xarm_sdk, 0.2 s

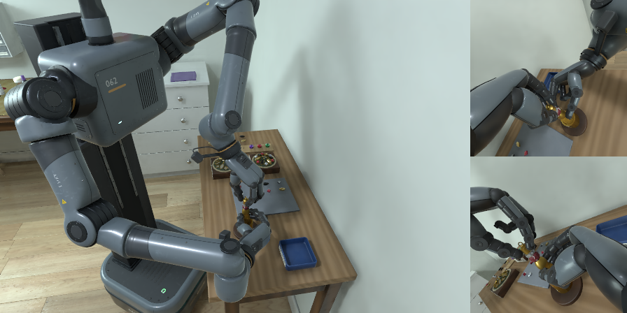R 501 -26 838, -66 70 -26, 73 69 0, 16, tips 17 29 123, 25 61 124, 6 62 124, -14 43 57. L 491 -23 899, 0 0 -100, -100 8 0, 9, tips 17 -32 124, 25 -59 125, 6 -58 125, -13 -40 67. Base. Camera 709 -512 1441, -37 72 -59, 89 45 0
right.set_servo_cartesian([500.9, -26.2, 838.1, -179.9, -75.2, 133.2])
right.set_gripper_position(138)
right.move_thumb(16.8, 29.1, 123.3)
right.move_index(24.8, 60.8, 124.3)
right.move_middle(5.6, 61.6, 124.0)
right.move_ring(-13.5, 42.8, 56.7)
left.set_servo_cartesian([491.1, -23.3, 899.3, 179.8, -0.1, -94.4])
left.set_gripper_position(83)
left.move_thumb(16.9, -32.4, 123.9)
left.move_index(24.5, -58.7, 124.8)
left.move_middle(5.6, -57.7, 124.8)
left.move_ring(-13.1, -40.3, 66.6)
base.move(0.0, 0.0, 0.0)

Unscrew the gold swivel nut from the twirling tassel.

right.set_servo_cartesian([500.9, -26.2, 837.6, -180.0, -75.2, 133.3])
right.set_gripper_position(6)
right.move_thumb(19.8, 59.4, 111.2)
right.move_index(23.7, 46.7, 119.0)
right.move_middle(5.6, 43.0, 114.4)
right.move_ring(-13.5, 42.8, 56.8)
left.set_servo_cartesian([491.7, -24.2, 899.2, 179.8, -0.1, -83.9])
left.set_gripper_position(0)
left.move_thumb(17.9, -42.4, 121.9)
left.move_index(24.6, -56.7, 123.8)
left.move_middle(5.6, -51.7, 123.8)
left.move_ring(-13.1, -40.3, 65.6)
